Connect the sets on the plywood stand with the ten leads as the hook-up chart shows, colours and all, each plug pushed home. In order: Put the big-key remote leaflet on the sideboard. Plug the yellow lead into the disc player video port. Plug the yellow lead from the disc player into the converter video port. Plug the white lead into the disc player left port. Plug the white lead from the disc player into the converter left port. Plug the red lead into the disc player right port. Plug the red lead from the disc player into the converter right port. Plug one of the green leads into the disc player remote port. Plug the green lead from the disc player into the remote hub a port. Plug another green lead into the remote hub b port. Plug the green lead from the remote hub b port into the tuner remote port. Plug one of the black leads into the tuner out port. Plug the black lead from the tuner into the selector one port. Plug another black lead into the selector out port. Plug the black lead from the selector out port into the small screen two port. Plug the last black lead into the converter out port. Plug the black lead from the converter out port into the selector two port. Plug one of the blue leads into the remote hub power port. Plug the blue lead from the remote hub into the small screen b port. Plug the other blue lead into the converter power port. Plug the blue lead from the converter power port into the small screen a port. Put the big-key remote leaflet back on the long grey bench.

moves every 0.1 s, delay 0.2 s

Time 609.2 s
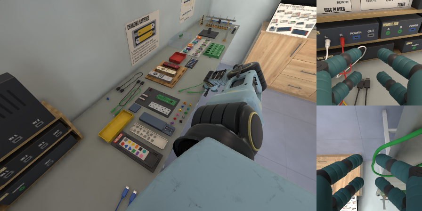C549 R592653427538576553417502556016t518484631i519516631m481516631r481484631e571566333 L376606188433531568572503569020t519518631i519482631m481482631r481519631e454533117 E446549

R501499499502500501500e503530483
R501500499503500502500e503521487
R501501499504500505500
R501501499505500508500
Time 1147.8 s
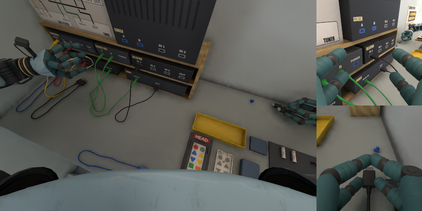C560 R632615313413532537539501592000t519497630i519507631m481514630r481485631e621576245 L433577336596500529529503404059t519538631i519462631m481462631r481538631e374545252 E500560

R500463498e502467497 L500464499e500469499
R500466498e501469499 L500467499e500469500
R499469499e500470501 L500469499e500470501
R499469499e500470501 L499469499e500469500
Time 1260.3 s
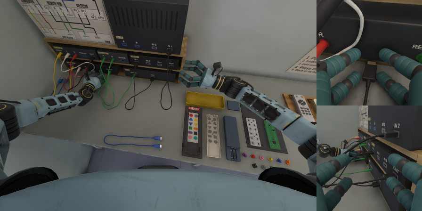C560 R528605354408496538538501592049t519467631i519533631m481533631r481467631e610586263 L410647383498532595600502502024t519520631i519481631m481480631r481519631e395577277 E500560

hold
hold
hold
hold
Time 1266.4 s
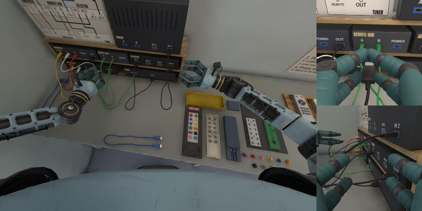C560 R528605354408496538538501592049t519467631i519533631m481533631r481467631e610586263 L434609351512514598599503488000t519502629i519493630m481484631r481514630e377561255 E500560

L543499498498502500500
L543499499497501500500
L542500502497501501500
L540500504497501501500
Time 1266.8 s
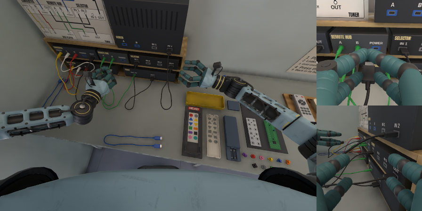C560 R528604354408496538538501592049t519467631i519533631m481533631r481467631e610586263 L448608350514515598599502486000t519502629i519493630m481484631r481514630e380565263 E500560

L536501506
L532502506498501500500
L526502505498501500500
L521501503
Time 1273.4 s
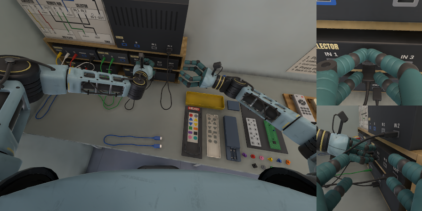C560 R528604354408496538538501592049t519467631i519533631m481533631r481467631e610585263 L487615371511534593599503488000t519502629i519493630m481484631r481514630e415559298 E500560

hold
hold
L499500500
hold
L500500500
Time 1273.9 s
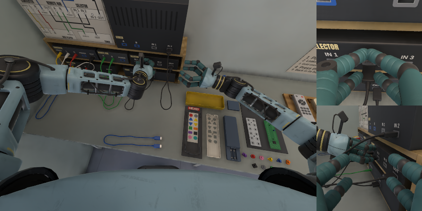C560 R528604354408496538538501592049t519467631i519533631m481533631r481467631e610585263 L487615371511534593599503488000t519502629i519493630m481484631r481514630e415559298 E500560

hold
hold
L500499500
hold
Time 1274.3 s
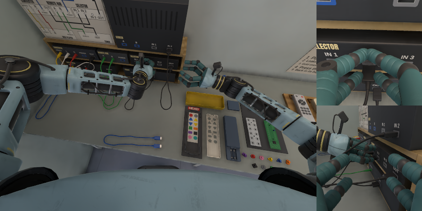C560 R528604354408496538538501592049t519467631i519533631m481533631r481467631e610585263 L487615371511534593599503488000t519502629i519493630m481484631r481514630e415559298 E500560

hold
L500499500
hold
hold
hold
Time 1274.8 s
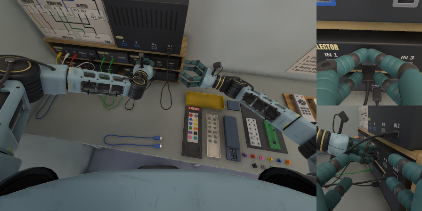C560 R528604354408496538538501592049t519467631i519533631m481533631r481467631e610585263 L487615371511534593599503488000t519502629i519493630m481484631r481514630e415559298 E500560

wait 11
L499500501
hold
L499500502
hold
hold
hold
L500500502
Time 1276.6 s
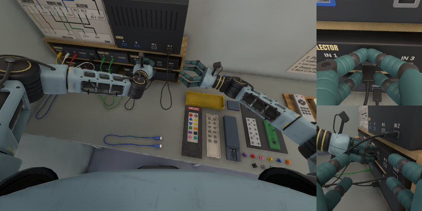C560 R528604354408496538538501592049t519467631i519533631m481533631r481467631e610585263 L487615372511535593599503488000t519502629i519493630m481484631r481514630e415559298 E500560

hold
hold
L500499501
L500499502
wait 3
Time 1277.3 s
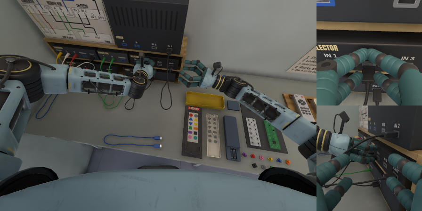C560 R528604354408496538538501592049t519467631i519533631m481533631r481467631e610586263 L487615372511535593599503488000t519502629i519493630m481484631r481513630e416559299 E500560

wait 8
L499500502502500499500
L499500502504500499500
L499501502505500499500
L499500502507500499500
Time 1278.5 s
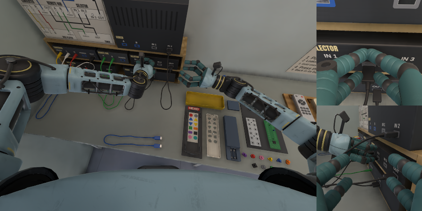C560 R528604354408496538538501592049t519467631i519533631m481533631r481467631e610586263 L487615372511534594599503488000t519502629i519493630m481484631r481513630e416560299 E500560

L499501502507499499500
L500501502508499498500
L500501503508500498500
L500500503508500499500
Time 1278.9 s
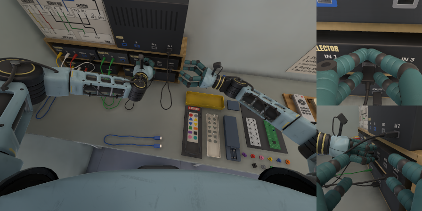C560 R528604354408496538538501592049t519467631i519533631m481533631r481467631e610586263 L487615372511528595599503488000t519502629i519493630m481484631r481513630e416561299 E500560

L500499503507500499500
hold
hold
hold
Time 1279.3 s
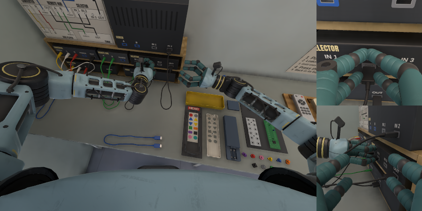C560 R528604354408496538538501592049t519467631i519533631m481533631r481467631e610586264 L487615373511521597599502488000t519502629i519493630m481484631r481513630e417564298 E500560

hold
L500499504
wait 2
Lt500478485i500535474m500537476r500465477
L500499505503500499500
L500499505504500499500i500535473
L500499505505500499500
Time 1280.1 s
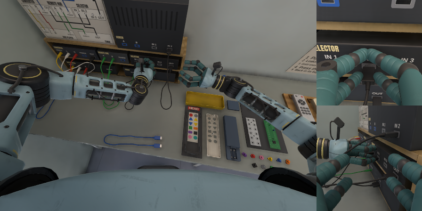C560 R528604354408496538538501592049t519467631i519533631m481533631r481467631e610586264 L487615373511520597599502488000t519502629i519493630m481484631r481513630e417564298 E500560

L500500505505500499500
L500500504505500499500
L500500504505500499500
L500499504505500499500
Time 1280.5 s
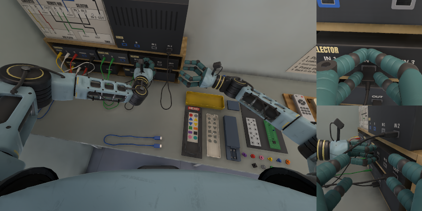C560 R528604354408496538538501592049t519467631i519533631m481533631r481467631e610586263 L487615373511516598599502488000t519502629i519493630m481484631r481513630e418565298 E500560

L501499505505500499500
hold
hold
L500498506
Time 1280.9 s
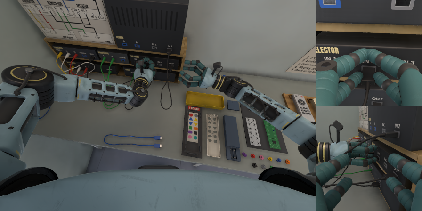C560 R528604354408496538538501592049t519467631i519533631m481533631r481467631e610586264 L487615374511512599599502488000t519502629i519493630m481484631r481513630e419567298 E500560

hold
hold
L500499505
hold
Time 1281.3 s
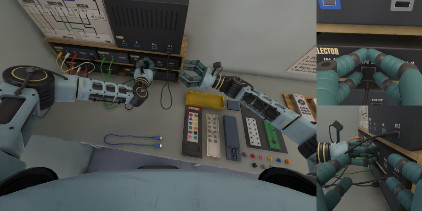C560 R528604355408496538538501592049t519467631i519533631m481533631r481467631e610586264 L487615374512511599599502488000t519502629i519493630m481484631r481513630e419567298 E500560

hold
L500500501500500500500
L500500502501500500500
L500500501
L499499499
L499500498
L499500497
hold
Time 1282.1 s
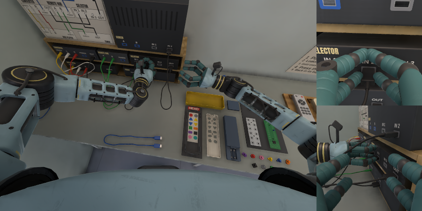C560 R528604354408496538538501592049t519467631i519533631m481533631r481467631e610586263 L487615373511511599599502488000t519502629i519493630m481484631r481513630e418567298 E500560

hold
hold
hold
hold
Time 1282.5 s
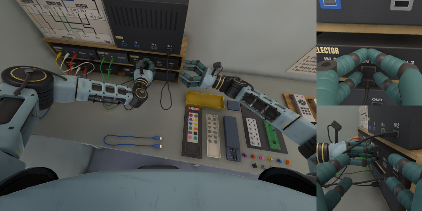C560 R528604354408496538538501592049t519467631i519533631m481533631r481467631e610585263 L487615372511511599599502488000t519502629i519493630m481484631r481513630e418567297 E500560

L500499497
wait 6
L499499498
hold
hold
hold
Lt500479487i500533476m500536478r500467479
Lt500492494i500520487m500524488r500479489
Lt500510500i500498498m500505498r500498499
Lt500518501i500486500m500495500r500508501
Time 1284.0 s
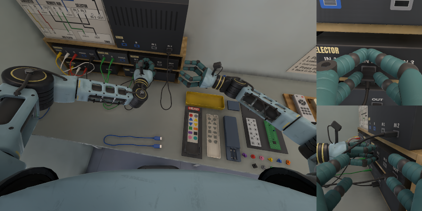C560 R528604354408496538538501592049t519467631i519533631m481533631r481467631e610585262 L487615372512510599599502488000t519502629i519493630m481484631r481513630e418567297 E500560

Lt500516502i500485502m500494500r500509501
L500499499m500495500r500508501
Lr500504500
Lm500499500r500501500
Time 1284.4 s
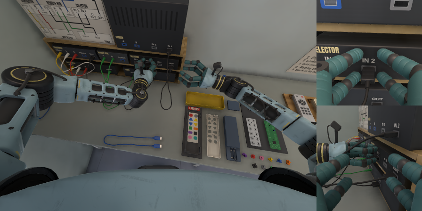C560 R528604354408496538538501592049t519467631i519533631m481533631r481467631e610585263 L487615372512510599599502488021t519519631i519482630m481479631r481520631e418567297 E500560

Lm500501500r500499500
hold
hold
R500499495 L497496489
R501497491 L495492478
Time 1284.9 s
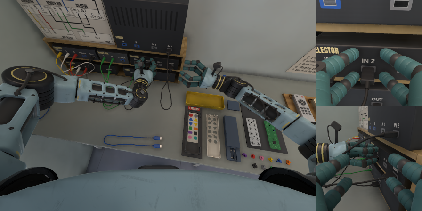C560 R528604354408496538538501592049t519467631i519533631m481533631r481467631e610585263 L487615372511510599599502488026t519521631i519479631m481478631r481522631e418567297 E500560

R501494487500501500500 L492487464500504500500
R501491484 L492482455499509500500r500499500
R503488483501502500500 L491479450499514501500
R504486484501503500500 L491479450498518501500t500499500i500501500
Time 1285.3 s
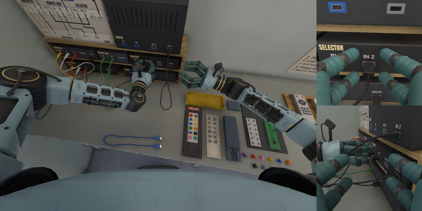C560 R528604351408496539539501592049t519467631i519533631m481533631r481467631e611585261 L486613365514511598599502486026t519521631i519479631m481479631r481522631e414566296 E500560

R503485485501504500500 L493482452498520501500m500501500
R500486486500504500500 L495487454498521501500
R497485486500504500500 L497495457499521501500
R495485485500504500500 L499501460499521501500e472488477
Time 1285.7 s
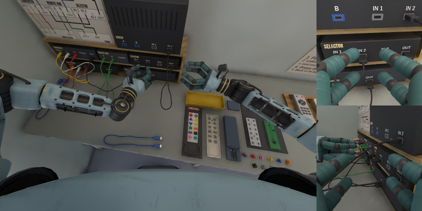C560 R530599347409496542542500591049t519467631i519533631m481533631r481467631e615582256 L484607349532514594595503468025t519520631i519480631m481479631r481521631e401560290 E500560

R493486484500504500500 L500505463498522501500e476490477
R493486484500504500500 L502507466498522501500e476496475
R492487484500504500500 L503510468498522502500e478503473
R492489484500504499500 L503512469498522502500e480508472
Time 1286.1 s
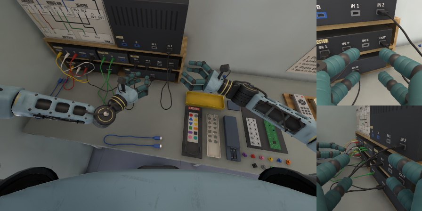C560 R528595343412496547547501588049t519467631i519533631m481533631r481467631e618579252 L484607337552516584585503447024t519520631i519480631m481480631r481521631e392555283 E500560

R492491485500504499500 L503513469498522502500e481509472
R492493487500504499500 L503514468498522502500r500499500e484510473
R492495489500505500500 L504515468498522502500e486511475
R491497490499505500500 L504516467498522502500e490510479
